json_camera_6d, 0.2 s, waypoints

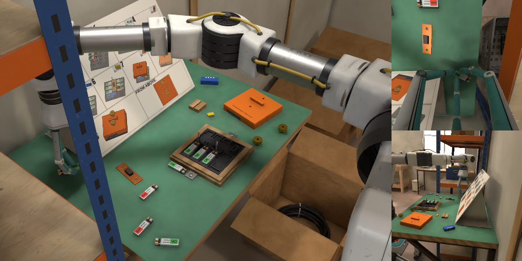R -284 83 950, 1 75 66, -93 25 -27, 13, tips 0 -11 198, 11 6 199, -13 7 199. Camera 1582, -1 -75 -66
{"arm": {"position": [-0.284, 0.083, 0.950], "rotation": [0.365, 0.616, -0.698, -0.931, 0.247, -0.269], "gripper": 0.013, "thumb": [0.000, -0.011, 0.198], "index": [0.011, 0.006, 0.199], "middle": [-0.013, 0.007, 0.199]}}

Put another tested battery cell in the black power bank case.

{"arm": {"position": [-0.263, 0.074, 0.933], "rotation": [0.366, 0.617, -0.696, -0.931, 0.246, -0.271], "gripper": 0.001, "thumb": [0.000, -0.005, 0.196], "index": [-0.005, 0.001, 0.194], "middle": [0.002, 0.001, 0.194]}}
